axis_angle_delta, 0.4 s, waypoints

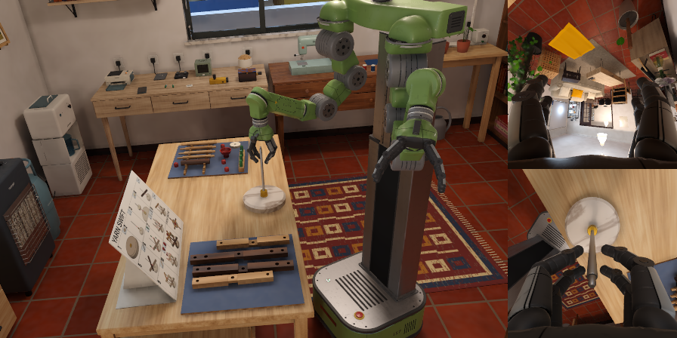R 435 -171 199, 0 0 -100, 71 -70 0, 25, tips 18 -20 147, 18 21 146, -18 20 147, -18 -20 147. L 393 576 470, 54 47 -70, -65 76 0, 126, tips 18 74 147, 18 -74 147, -18 -74 147, -18 74 147. Base. Camera 1060 1239 1032, -33 -80 -50, -91 42 -7

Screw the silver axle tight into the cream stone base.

right position: 1.3 -0.5 0.1; rotation: 0.00 -0.01 1.00 42.2; gripper: 2.4; thumb: 0.0 0.0 0.0; index: 0.0 0.0 0.0; middle: 0.0 0.1 0.0; ring: 0.0 0.0 0.0
left position: 0.0 0.0 0.0
base: 0.0 0.0 0.0
